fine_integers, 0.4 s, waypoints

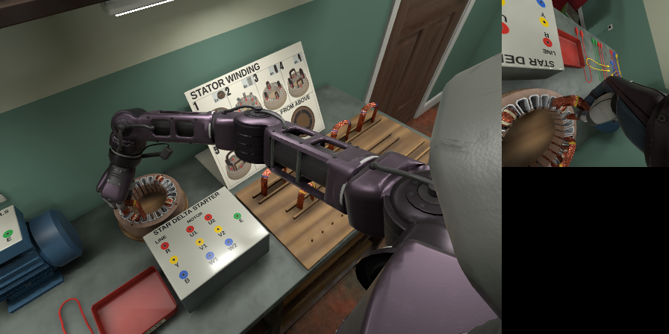R 624 -135 127, 31 -3 -95, -19 98 -9, 0, tips 14 31 105, 14 48 106, 5 37 58, -8 34 51, -18 34 46. Base. Camera 159 65 674, 34 -58 -74, -88 -47 -4
62354,-13496,12731,-2975,28131,-883,0,1362,3100,10478,1412,4794,10581,546,3660,5761,-794,3438,5148,-1789,3386,4612,0,0,0

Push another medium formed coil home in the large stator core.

62360,-13473,12334,-2980,28135,-877,0,1405,3582,10351,1457,4387,10471,543,3659,5751,-797,3446,5142,-1776,3390,4606,-3,0,-2
